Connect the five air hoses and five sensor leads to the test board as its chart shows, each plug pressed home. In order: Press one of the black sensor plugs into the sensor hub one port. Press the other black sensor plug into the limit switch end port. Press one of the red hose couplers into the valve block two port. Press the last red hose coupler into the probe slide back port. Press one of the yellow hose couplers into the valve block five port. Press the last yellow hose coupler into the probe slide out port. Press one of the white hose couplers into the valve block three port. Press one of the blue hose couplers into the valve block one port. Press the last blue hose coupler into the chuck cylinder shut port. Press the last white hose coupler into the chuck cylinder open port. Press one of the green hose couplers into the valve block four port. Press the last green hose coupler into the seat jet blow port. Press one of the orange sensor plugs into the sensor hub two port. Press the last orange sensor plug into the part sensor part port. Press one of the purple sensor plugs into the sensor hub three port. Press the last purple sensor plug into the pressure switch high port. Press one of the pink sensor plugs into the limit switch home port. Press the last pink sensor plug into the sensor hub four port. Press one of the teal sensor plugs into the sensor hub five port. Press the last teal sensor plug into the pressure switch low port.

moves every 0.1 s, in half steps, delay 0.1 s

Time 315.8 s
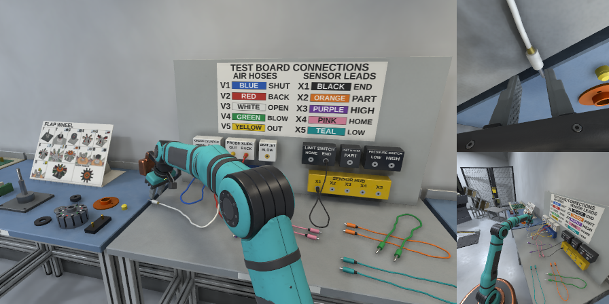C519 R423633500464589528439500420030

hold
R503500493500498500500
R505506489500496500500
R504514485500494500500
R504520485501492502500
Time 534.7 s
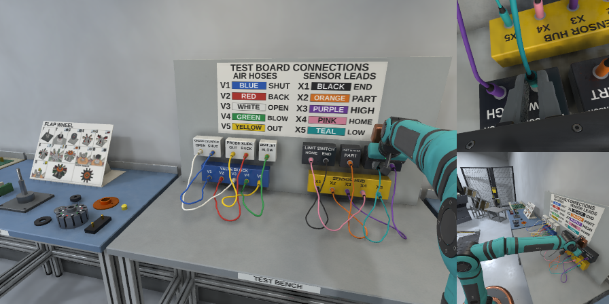C519 R633596480518573566403500526013

R501496506
R501496506
R501496504
R501498504
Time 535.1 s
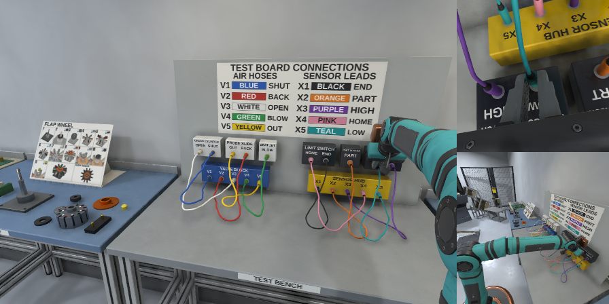C519 R634596482518573566403500526013

R501496504
R502496508
R502496508
R502496510
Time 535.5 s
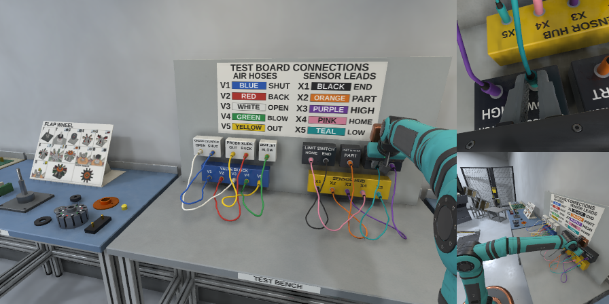C519 R634596482517574565403500525013

R502496508
R502496508502500500500
R502498508
R502498510
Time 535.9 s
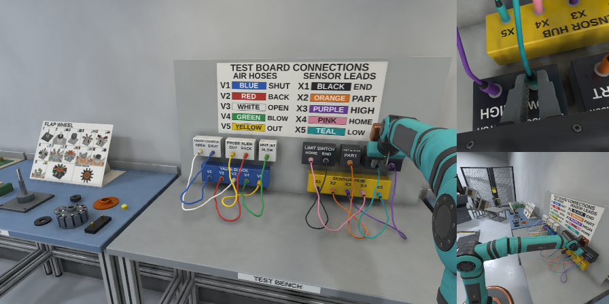C519 R634596483517574565403500525013

R502498510
R502498510
R502498510
R500498498502500500500
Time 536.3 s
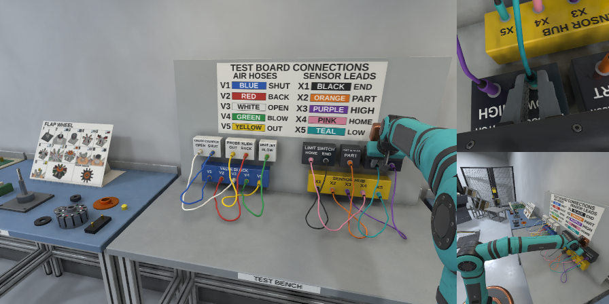C519 R634596484517574565403500525013

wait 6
R499498496
hold
R497498495
R496496493
